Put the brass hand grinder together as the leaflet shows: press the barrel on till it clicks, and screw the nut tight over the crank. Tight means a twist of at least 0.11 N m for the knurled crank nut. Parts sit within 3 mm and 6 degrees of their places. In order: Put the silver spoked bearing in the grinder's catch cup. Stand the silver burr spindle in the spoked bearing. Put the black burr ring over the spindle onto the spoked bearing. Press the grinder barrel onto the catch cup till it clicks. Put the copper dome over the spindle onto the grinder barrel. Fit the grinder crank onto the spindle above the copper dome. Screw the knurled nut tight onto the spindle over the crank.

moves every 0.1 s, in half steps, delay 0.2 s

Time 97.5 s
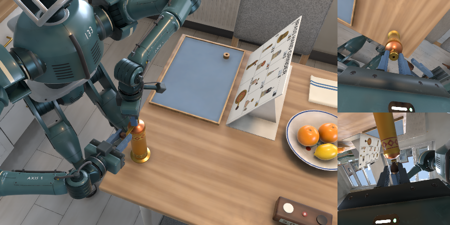C554 R465718389549520585413500550025e364703347 L472716401499600499492499400025e510651465

L500500500498622500500
L500500500500622500500e511528495
L500500500500622500500
L498500500500622500500e509524495
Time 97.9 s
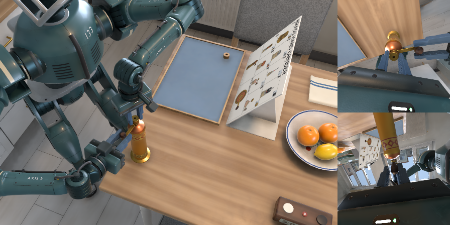C554 R465718389549520585413500550025e364703347 L472717401499600500412499453025e513658464

L500500500500624500500
L500500500500624500500e507522495
L500500500500622500500
L500500500500622500500
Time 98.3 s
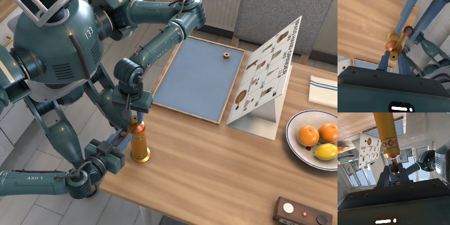C554 R465718389549520585413500550025e364703347 L471717401499600501408499539025e515663463

L500500500500622500500e503520494
L500500500500624500500
L498500500500624500500e503518494
L498500500498622500500
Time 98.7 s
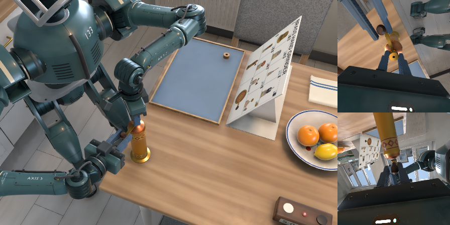C554 R465718389549520585413500550025e364703347 L471717401500600501472499596025e516668462

L498500500498622500500e502516496
L500500498500624500500
L500500498500624502500
L500500500500622502500e502514498
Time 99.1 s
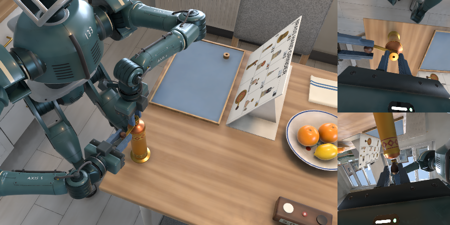C554 R465718389549520585413500550025e364703347 L471717401501600501558499582025e516672461

L500500500498622502500
L500500500498624500500
L500500500500614500500
L500500500500574500500e500506498
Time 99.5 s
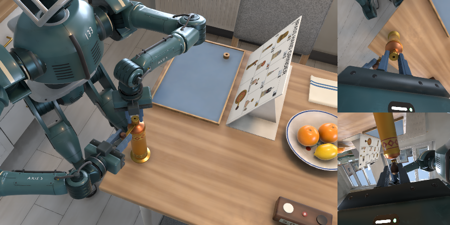C554 R465718389549520585413500550025e364703347 L471717401501600500599499517025e517676460

hold
hold
L500500500500500500500
hold
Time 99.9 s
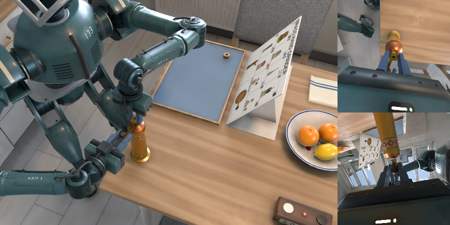C554 R465718389549520585413500550025e364703347 L471717401501600499588499453025e517678459

L500500500500500500514
L500500500500500500506
hold
hold
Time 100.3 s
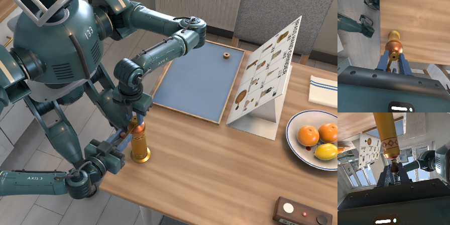C554 R465718389549520585413500550025e364703347 L471717401501600499588499453033e517678459

L500500500500492500500
L500500500500450500500
L500500500500404500500
L500500500500382500500e499480506
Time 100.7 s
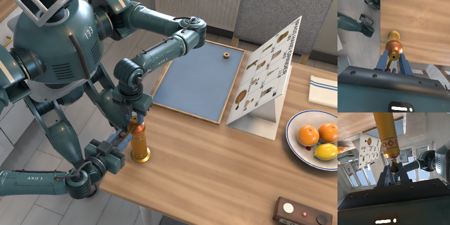C554 R465718389549520585413500550025e364703347 L471717401501600499591499458031e517678459

L500500500500378500500
L500498500500378500500
L500500500500376500500e499482506
L500500500500376500500
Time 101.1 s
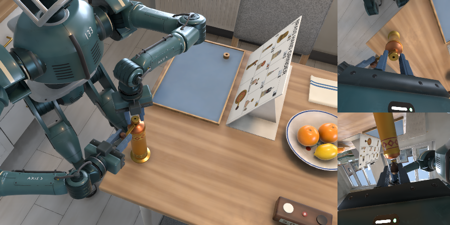C554 R465718389549520585413500550025e364703347 L471717401501600500592499540031e517675460

L500500500500376500500
L500500500500378500500e498482504
L500500500502378500500
L498498500500378500500e495476506
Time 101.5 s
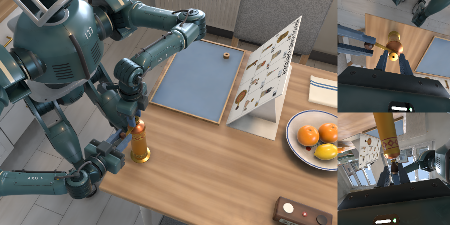C554 R465718389549520585413500550025e364703347 L471717401501600501526499597031e516672461

L500500500500378500500
L500500500500378500500e495476507
L500500500500376500500
L500500500500378500500
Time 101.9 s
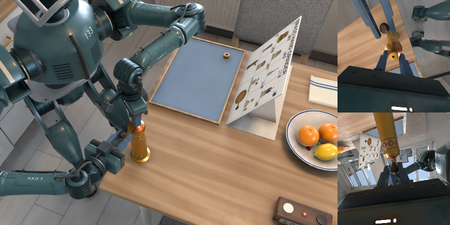C554 R465718389549520585413500550025e364703347 L471717401500600501442499581031e516667462

L500500500500378500500e493474507
L500500500500378502500
L500500500500376500500
L500500500500376500500e489472505
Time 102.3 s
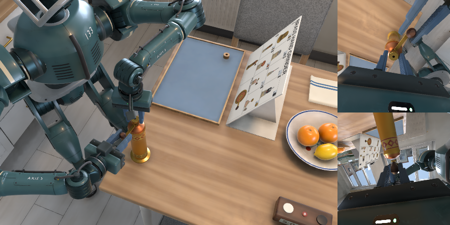C554 R465718389549520585413500550025e364703347 L472717401499600501400499505031e514662463

L500500500500378500500
L500498502500378500500e487468509
L500500500500378500500
L500500500500378500500e483468506
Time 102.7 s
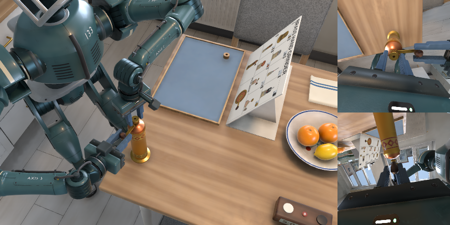C554 R465718389549520585413500550025e364703347 L472717401499600500434499425031e512657464

L500500500500378502500
L500500500500378500500e479466506
L500500500500384500488
L500500500500426500500
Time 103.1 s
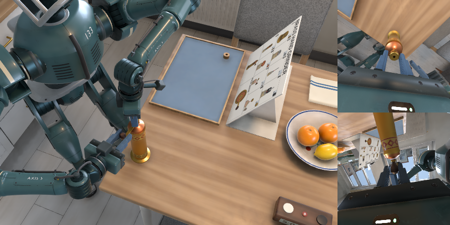C554 R465718389549520585413500550025e364703347 L472717401499600499516499401031e509650465

hold
L500500500500496500500
L500500500500508500500
L500500500500550500500
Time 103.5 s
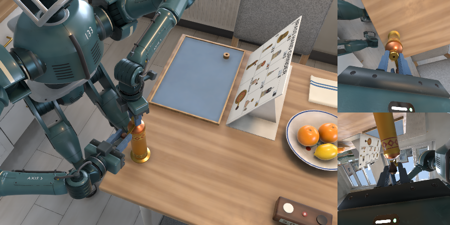C554 R465718389549520585413500550025e364703347 L472717402500600499557499418025e506646466

L500500500500596500500e517524496
L500500500500618500500
L500500500500622500500e519530496
L500500500500622500500
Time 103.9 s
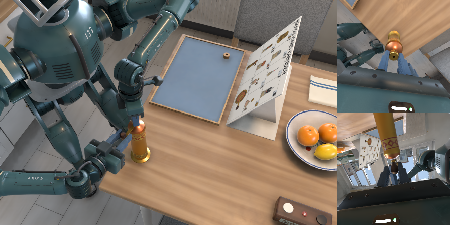C554 R465718389549520585413500550025e364703347 L472717402499600499515499401025e508649466

L500500500498622500500e515528496
L500500498498622500500
L500500498500624502500
L500500500500622500500e511526495
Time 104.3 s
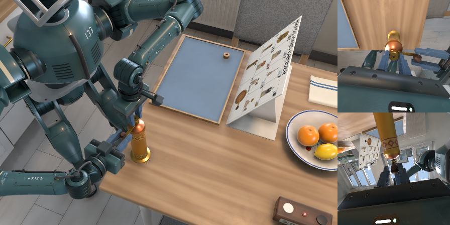C554 R465718389549520585413500550025e364703347 L472717401499600500441499419025e512655465

L500500500500624500500
L498500500500622500500
L500500500500622500500e507524495
L500500500500622500500
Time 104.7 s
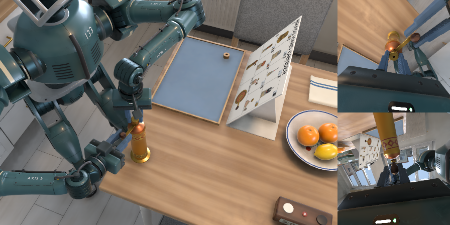C554 R465718389549520585413500550025e364703347 L472717401499600501400499507025e514661463

L500500500500624500500e505520494
L500500500500624500500
L500500500500622500500
L500500500498622500500e504520496
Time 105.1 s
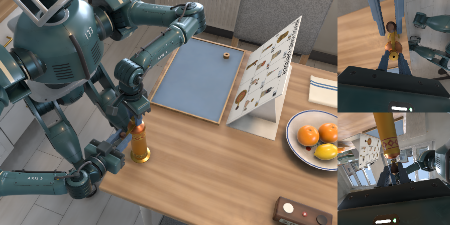C554 R465718389549520585413500550025e364703347 L471717401499600502443498582025e515666462

L498500500498622500500
L498500500498624500500e502516496
L500500500500624500500
L500500500500624500500
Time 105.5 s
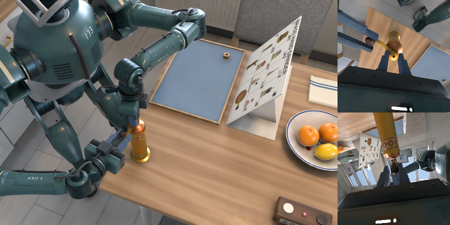C554 R465718389549520585413500550025e364703347 L471717401501600501528499596025e516671461

L500500500500622502500e502514498
L500500500500622502500
L500500500500622502500
L498500500500622500500e500514496
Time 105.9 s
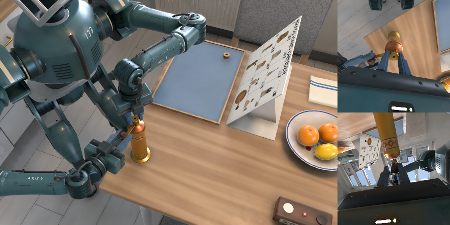C554 R465718389549520585413500550025e364703347 L471717401501600500592499538025e517675460

L500500500498616500500
L500500500498574500500
L500500500500528500500
hold
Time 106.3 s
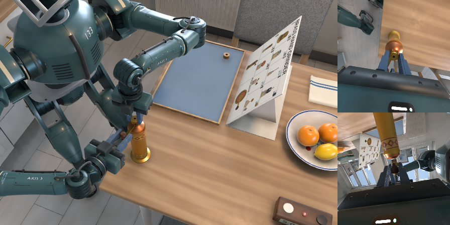C554 R465718389549520585413500550025e364703347 L471717402501600499590499457025e517678459

hold
L500500500500498500514
L502500500500500500507
L502500500500500500500
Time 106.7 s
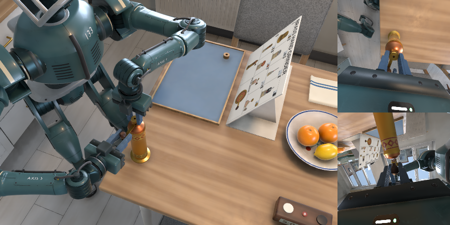C554 R465718389549520585413500550025e364703347 L471717402501600499588499452025e517678459

hold
L500500500500492500500
L500500500500450500500
L500500500500404500500e500484504
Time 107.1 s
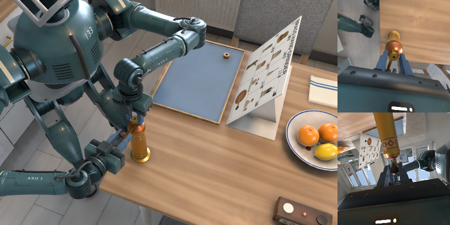C554 R465718389549520585413500550025e364703347 L471717402501600499588499453032e517678459

L500500500500382500500
L498500500500378500500
L498500500500378500500e500486504
L500500500500378500500
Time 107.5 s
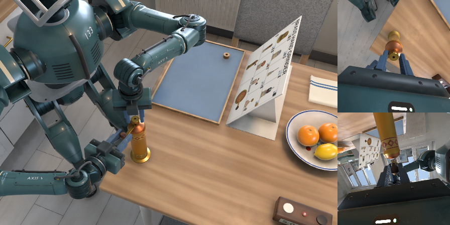C554 R465718389549520585413500550025e364703347 L471717401501600500598499518032e517676460

L500500500500378500500e499482506
L500500500500376500500
L500498500500378500500e497478506
L500500500500378502500
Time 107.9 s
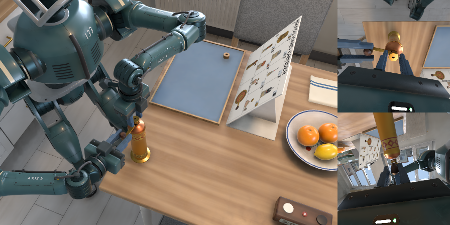C554 R465718389549520585413500550025e364703347 L471717401501600501547499588032e516673460

L500500500500376500500e497476508
L500500500502378500500
L500498500500378500500
L500500500500378500500e495478506
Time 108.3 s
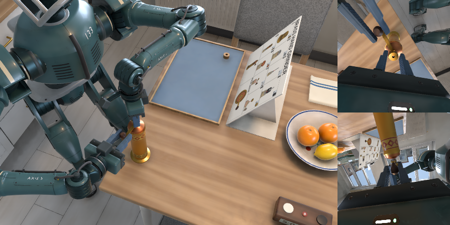C554 R465718389549520585413500550025e364703347 L471717401500600501461499592032e516669462

L500500500500376500500
L500500500500376500500e493472507
L500500500500378500500
L500500500500378500500
